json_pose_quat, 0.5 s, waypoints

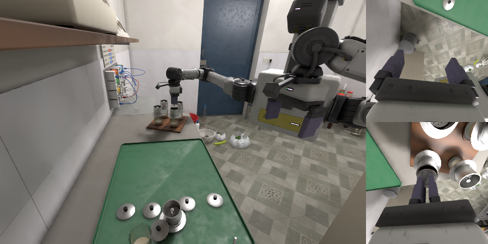R 214 -586 986, 0 0 -100, -63 -78 0, 10. L 475 71 1153, 0 0 -100, -52 -86 0, 94. Base. Camera 940 123 1329, -68 -59 -43, -66 75 2
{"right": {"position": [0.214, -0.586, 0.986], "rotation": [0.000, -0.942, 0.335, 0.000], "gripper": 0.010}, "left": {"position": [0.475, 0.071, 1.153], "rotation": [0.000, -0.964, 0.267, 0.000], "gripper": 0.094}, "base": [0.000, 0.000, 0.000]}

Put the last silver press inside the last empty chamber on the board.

{"right": {"position": [0.213, -0.585, 0.978], "rotation": [0.001, -0.942, 0.335, 0.000], "gripper": 0.000}, "left": {"position": [0.475, 0.071, 1.152]}}
